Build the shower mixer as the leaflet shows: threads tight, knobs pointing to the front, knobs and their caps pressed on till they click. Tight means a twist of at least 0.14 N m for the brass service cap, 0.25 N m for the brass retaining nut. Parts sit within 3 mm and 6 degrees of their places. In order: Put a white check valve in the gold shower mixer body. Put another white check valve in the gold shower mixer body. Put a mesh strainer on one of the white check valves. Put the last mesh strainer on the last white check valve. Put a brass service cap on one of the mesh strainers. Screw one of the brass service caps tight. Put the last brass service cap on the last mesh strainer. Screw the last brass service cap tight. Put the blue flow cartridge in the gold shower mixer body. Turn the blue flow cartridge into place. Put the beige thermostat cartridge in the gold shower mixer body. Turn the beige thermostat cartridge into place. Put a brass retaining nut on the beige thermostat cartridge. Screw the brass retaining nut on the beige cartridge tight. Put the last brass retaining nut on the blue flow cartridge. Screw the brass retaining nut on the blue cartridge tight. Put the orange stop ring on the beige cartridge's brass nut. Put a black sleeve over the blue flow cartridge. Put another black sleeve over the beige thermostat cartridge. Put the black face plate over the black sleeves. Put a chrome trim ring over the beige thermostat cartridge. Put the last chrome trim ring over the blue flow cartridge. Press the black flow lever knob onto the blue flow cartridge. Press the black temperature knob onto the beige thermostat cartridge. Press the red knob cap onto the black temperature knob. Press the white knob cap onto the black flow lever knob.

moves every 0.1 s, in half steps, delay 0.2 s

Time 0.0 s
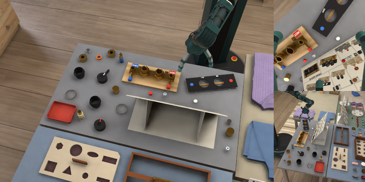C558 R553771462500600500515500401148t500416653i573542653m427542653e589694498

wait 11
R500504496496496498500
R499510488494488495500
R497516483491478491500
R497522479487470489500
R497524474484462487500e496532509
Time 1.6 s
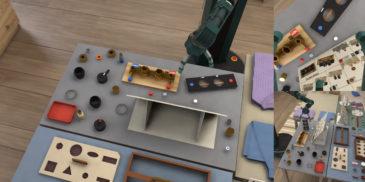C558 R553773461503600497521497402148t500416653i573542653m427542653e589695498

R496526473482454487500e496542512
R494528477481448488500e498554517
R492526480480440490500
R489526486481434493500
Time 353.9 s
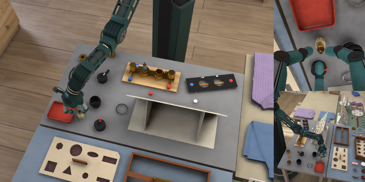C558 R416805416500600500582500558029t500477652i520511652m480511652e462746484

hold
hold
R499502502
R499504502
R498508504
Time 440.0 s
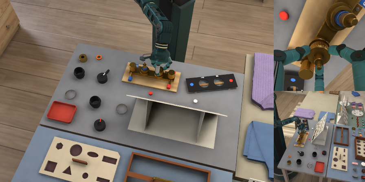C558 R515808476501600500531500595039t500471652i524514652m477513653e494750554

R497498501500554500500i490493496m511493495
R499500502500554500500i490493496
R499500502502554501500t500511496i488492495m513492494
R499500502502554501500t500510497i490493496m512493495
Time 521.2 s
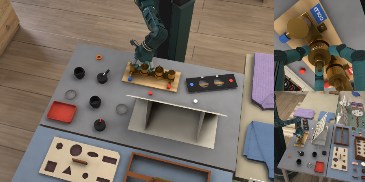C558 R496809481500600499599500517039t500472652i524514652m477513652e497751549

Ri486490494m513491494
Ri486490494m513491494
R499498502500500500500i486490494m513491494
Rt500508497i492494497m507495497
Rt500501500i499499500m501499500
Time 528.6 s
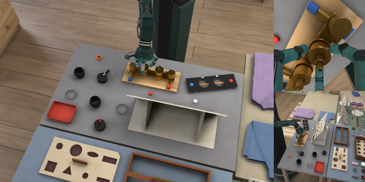C558 R496809481500600500518500598049t500467653i528516652m472516652e497749564

Rt500506500i496498500
Rm504498500
Ri501500500m504498500
R502500501502506501500t500500499
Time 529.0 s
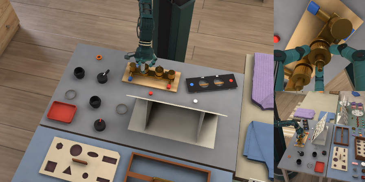C558 R496809481500600500518500598044t500471653i527515653m474515652e497749564

R501500503502526501500t500504499i497498499m501499500
R499500502500544500500t500509497i490494497m507496497
R498500499500552500500t500515495i484491494m513493494
R500500500500554500500t500516494i484490493m515491493
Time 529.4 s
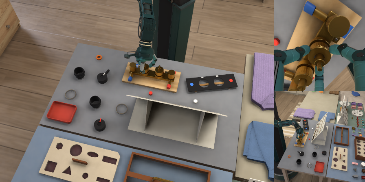C558 R496809481500600500530500595042t500471653i526515652m476514652e496749564

R500500500500556500500
R500500500500556500500
R502498501500554500500
R502498501500554500500
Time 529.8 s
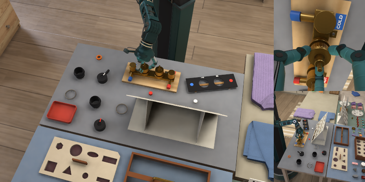C558 R496809481500600500564500577038t500473652i524514652m477513652e495750560

R500498500500554500500
R500498500500554500500
R501498503502554501500
R501500503502554501500
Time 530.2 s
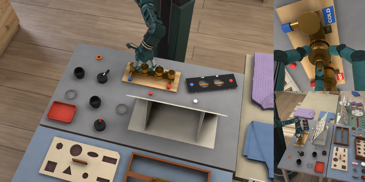C558 R496809481500600500588500547038t500473652i524514652m477513652e496750555

R501500503500552500500
R501498503500546500500
R501498503500528500500
hold
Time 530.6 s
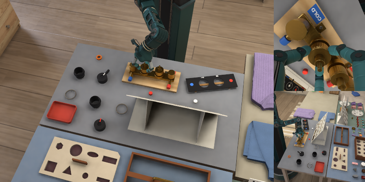C558 R496809481500600499599500510038t500473652i524514652m477513652e497751548

hold
Rt500513495i487491494m512492494
Rt500506498i494496498m506496498
Rt500499500i501500500m500500501
Rt500499500m499500500
Rt500498500i501501500m499501500
Rt500498500i502501500m498501499
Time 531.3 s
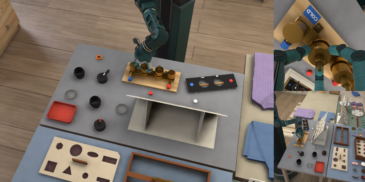C558 R496809481500600500600500502041t500471653i525514652m476514652e498751546

R500500500t500497500i503502500m498501500
Ri502501500m498501500
Rm499501500
hold
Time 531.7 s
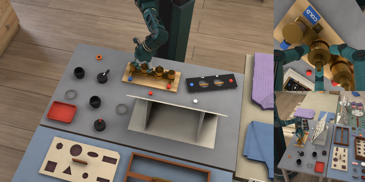C558 R496809481500600500600500502046t500468653i527516652m473515652e498751546

Ri501500500m499501500
R500500500500474500500
R500500500501436498500
R500500500500412500500
R500498500500406500500
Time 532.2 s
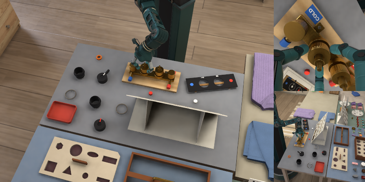C558 R496809481500600500599500515049t500467653i528516652m472516652e498751547

R502498501500404500500
R500500500498404499500
R500500500498406499500
R499500502498410499500
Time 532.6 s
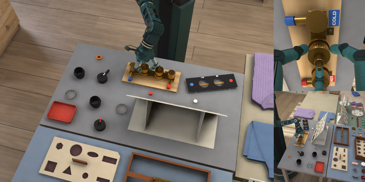C558 R496808481500600501568499574049t500467653i528516652m472516652e495750557

R498500499498434499500
R498500499498468499500
hold
Rt500502499
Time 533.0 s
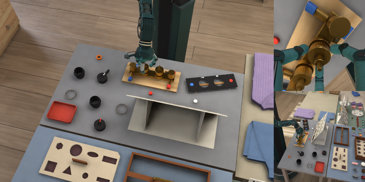C558 R496809481500600500520500598049t500467653i528516652m472516652e497749564

Rt500506499i496498500m504498500
hold
hold
Rt500499500i501500500m504498500
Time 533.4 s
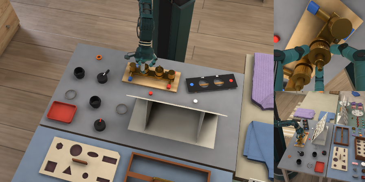C558 R496809481500600500519500598045t500471652i527516652m473516652e497749564

R499500502500512500500m504498500
R499500502502534501500t500503499i496498499m503498499
R500500500499550502500t500510497i489494496m508495496
R498500499499554502500t500515495i483490493m514492493
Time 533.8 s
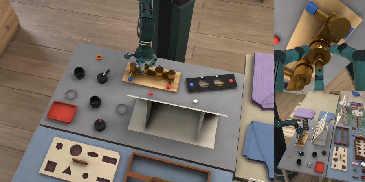C558 R496808481500600500525500597043t500470652i527516652m476514653e497749564

R498500499500554500500t500515494m515491493
R498500499500554500500
R500498500500554500500t500514495
R500498500500554500500
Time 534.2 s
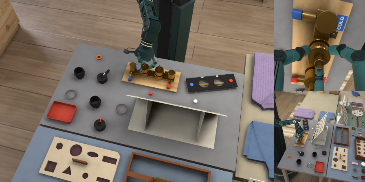C558 R496809481500600500559500581039t500471652i525514652m477514652e495750561

R500500500500554500500i485491494m514491494
R500500500500554500500
R500500500502554501500
R500500500502554501500
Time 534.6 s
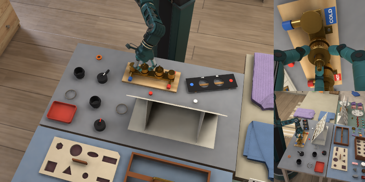C558 R496809481500600499585500552039t500471652i525514652m477513652e495750556

R500500500500554500500
R500500500500552500500i486490494m514491494
R499498502501540498500i486490494m513491494
Ri486490494m513491494
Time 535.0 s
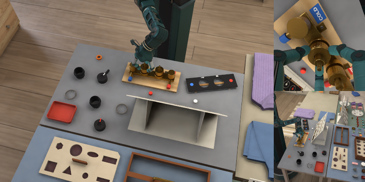C558 R496809481500600499599501516039t500471652i525514652m477513652e497751549

R500500500502504501500i486490494m513490494
Ri486490494m513490494
R499498502500500500500i486490494m513490494
Ri486489494m513490494
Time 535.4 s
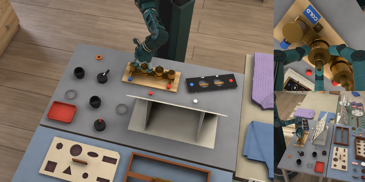C558 R496809481499600500600501502039t500471652i525514652m477513652e498751546

Ri487490494m513490494
Rt500507498i493495498m506495498
Rt500499500i499500500m500500501
Ri501500500m499500500
Rt500498500i501501500m499501500
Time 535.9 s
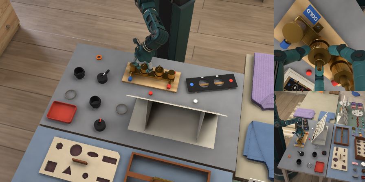C558 R496809481500600500600500503040t500471652i525514652m476514652e498751546

Ri502501499m498501499
Rt500498499
Rt500499500
hold
R500500500500476500500m499501500
R500500500500440500500i501500501
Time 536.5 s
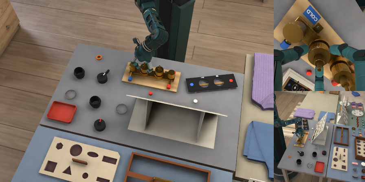C558 R496808481500600500600500503046t500468652i527516652m473515652e498751546

R502500501500414500500t500499500m498501501
R502500501498406499500
R499500502498406499500
R497500501498406499500
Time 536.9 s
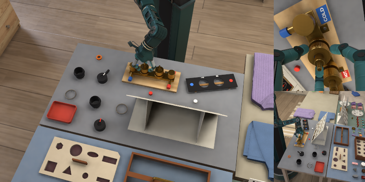C558 R496809481500600501589500545048t500467653i528516652m472516652e496751551

R500500500500406500500
R500500500500408500500
R499498497498430499500
R498498499498464499500
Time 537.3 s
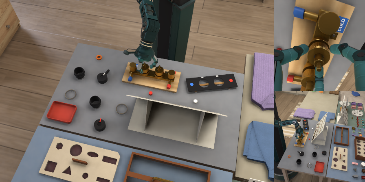C558 R496809481500600501541499591049t500467653i528516652m471516653e495749562

hold
hold
Rt500505500i496498500m505497500
hold
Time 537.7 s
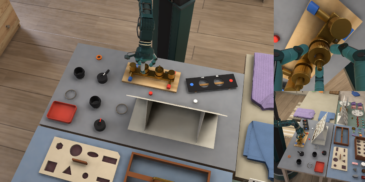C558 R496808481500600500518500598049t500467653i528516652m471516653e497749564

Rt500505500i496498500m505497500
Ri496497500m505497500
R500502500500512500500t500503499i496498499m504497498
R500502500500532500500t500508497i490494496m510494495
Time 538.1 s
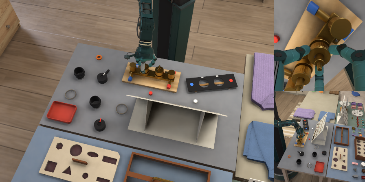C558 R496808481500600500519500598042t500471653i525515653m475514653e497749564

R500502500500548500500t500513495i485491493m516491492
R500500500500554500500t500514495i484490492m517490492
R500500500500554500500
R500500500500554500500
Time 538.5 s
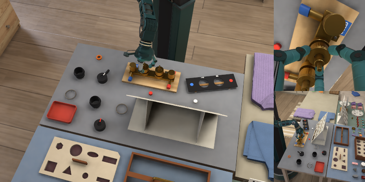C558 R496809481500600500542500591039t500472652i524514652m477513652e496749563

R500500500500554500500
R500500500500554500500
R500500500500554500500
R500500500502554501500
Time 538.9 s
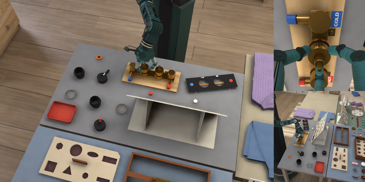C558 R496809481500600500573500568038t500472652i524514652m477513652e495750559

R500500500502554501500
R500500500500554500500
R500500500500554500500
R499500502500554500500
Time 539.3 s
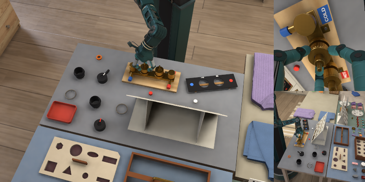C558 R496809481500600500594500535038t500472652i524514652m477513652e496751552

R499500502502542501500
hold
R501498503501506498500
hold
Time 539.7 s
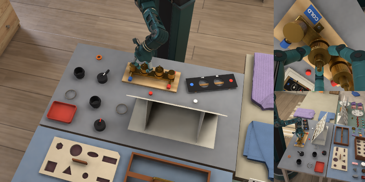C558 R496809481499600500600501503038t500472652i524514652m477513652e498751546

R499500502500500500500
Rt500507498i492495497m508495497
Rt500499500i499500500m501500500
Rt500499500i501500500m499500500
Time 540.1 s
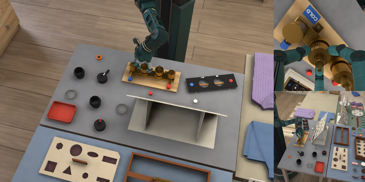C558 R496809481500600500600500502038t500472652i524514652m477513652e498751546

Rt500498500i501501500m499501500
Rt500498500i502501500m499501500
Rt500497500i502501500m498501500
Ri502501500
hold
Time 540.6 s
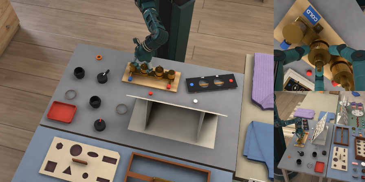C558 R496809481500600500600500502043t500470653i525515652m474515653e498751546

Ri501501500m498501500
hold
R500500500500480500500i501501500
R500498500500444500500
R500498500500416500500
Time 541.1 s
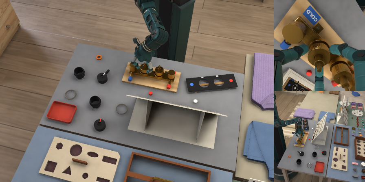C558 R496809481500600500600500503048t500467653i528516652m472516653e498751546

R500500500500406500500
R500500500500404500500
R500500500498406499500
R500500500499406497500
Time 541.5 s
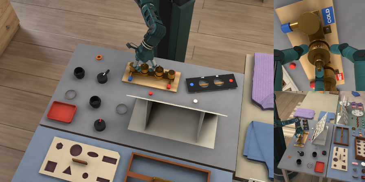C558 R496809481499600501581500558049t500467653i528516652m471516653e496750554

R500500500501406498500
R501498498498426499500
R500498500497462501500
R498500499497488501500
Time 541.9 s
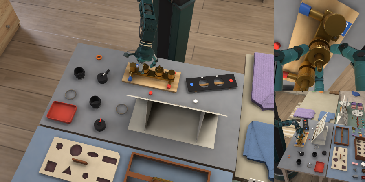C558 R496809481500600501528499596049t500467653i528516652m471516653e496749563

hold
Rt500505500i496498500m505497500
hold
Rt500505500i496498500m505497500
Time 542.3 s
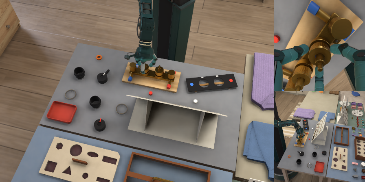C558 R496809481500600500518500598049t500467653i528516652m472516653e497749564

Rt500505500i499500500m502499500
Rt500505498i494497498m507496497
Rt500510496i488493495m513493494
Rt500513494i482490492m518490491
Rm517490492
R501498503500512500500
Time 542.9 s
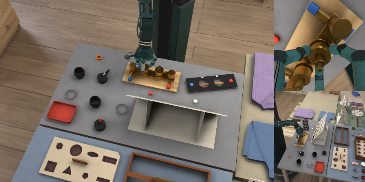C558 R496809481500600500518500598040t500472653i525515652m476514653e497749564

R499498502500532500500
R500498500500548500500i484491493
R500498500500554500500
R499498502500556500500
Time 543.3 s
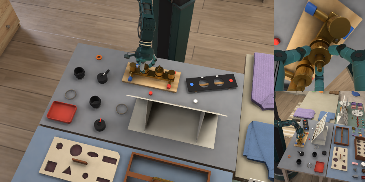C558 R496809481500600500528500596039t500473652i525514652m476514652e496749564

R500498500500554500500
R500498500500554500500
R500498500500554500500
R502498501500554500500
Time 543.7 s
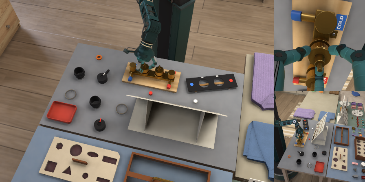C558 R496809481500600500562500578039t500473652i525514652m476514652e495750560

R500496500500554500500
R500498500500554500500
R502498501500554500500
R502498501500554500500
